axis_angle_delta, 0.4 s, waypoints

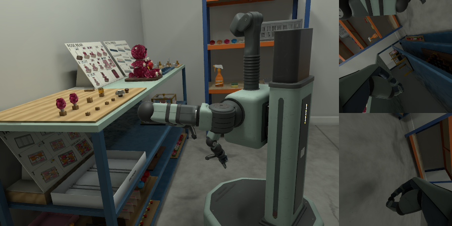R 403 -364 161, -33 -10 -94, 44 -89 -6, 3, tips 13 30 104, 13 54 106, 6 37 57, -8 35 51. L 484 23 571, 89 31 -34, -34 94 -3, 0, tips 13 -34 105, 14 -42 105, 5 -37 56, -8 -35 50. Base. Camera -416 989 1026, 67 -69 -28, -73 -68 -7

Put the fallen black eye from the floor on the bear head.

right position: 0.0 0.0 9.4; gripper: 0.0; thumb: 0.0 0.5 -0.1; index: 0.1 -0.5 -0.2; middle: 0.0 0.0 -0.1; ring: 0.0 0.0 0.0
left position: 0.1 0.0 9.5; thumb: 0.1 -0.6 -0.2; index: 0.1 0.5 -0.2; middle: 0.0 0.0 0.1; ring: 0.0 0.0 0.0
base: 0.0 0.0 0.0
